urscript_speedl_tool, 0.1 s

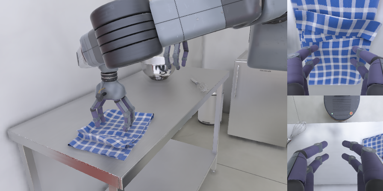R 144 253 1064, 0 100 0, -53 0 -85, 42, tips 22 -31 176, 22 30 176, -22 30 176, -22 -30 176. L -134 417 808, 0 100 0, -93 0 36, 100, tips 22 60 176, 22 -59 176, -22 -59 176, -22 59 176. Camera 453, -1 35 93, 100 4 0

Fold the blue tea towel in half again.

speedl(in_tool([0.000, 0.000, 0.000, 0.00, 0.00, 0.00]), a=5) # right
rq_move(184) # right
set_thumb([0.000, 0.000, 0.000]) # right
set_index([0.000, 0.000, 0.000]) # right
set_middle([0.000, 0.000, 0.000]) # right
set_ring([0.000, 0.000, 0.000]) # right
speedl(in_tool([0.010, -0.003, 0.034, 0.00, 0.00, 0.00]), a=5) # left
rq_move(86) # left
set_thumb([0.000, 0.000, 0.000]) # left
set_index([0.000, 0.000, 0.000]) # left
set_middle([0.000, 0.000, 0.000]) # left
set_ring([0.000, 0.000, 0.000]) # left
